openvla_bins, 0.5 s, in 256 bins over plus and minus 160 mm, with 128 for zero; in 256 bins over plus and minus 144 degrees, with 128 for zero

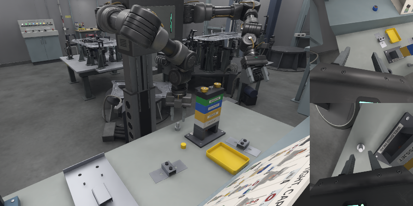R 108 71 871, 2 89 45, 98 8 -19, 40. L 504 -115 898, 11 94 -32, -99 8 -11, 66. Base. Camera 528, -2 -89 -45

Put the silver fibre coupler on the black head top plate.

129 141 141 128 128 128 93 128 128 128 128 128 128 153 128 128 128
